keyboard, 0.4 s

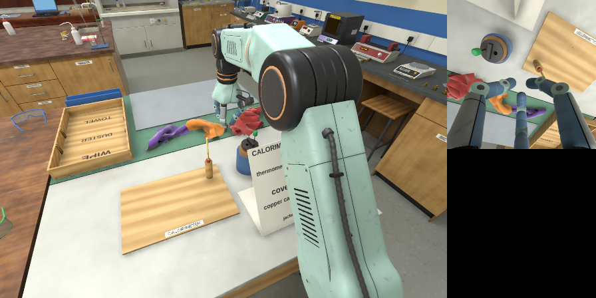R 12 413 595, 0 100 0, -97 0 -26, 20, tips 0 -19 145, 15 9 145, -15 9 144. Base. Camera 679, 0 67 74, 100 0 0

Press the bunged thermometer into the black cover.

> a62 f8 s24 z7 thumb 0 -6 2 index 8 4 3 middle -7 4 3
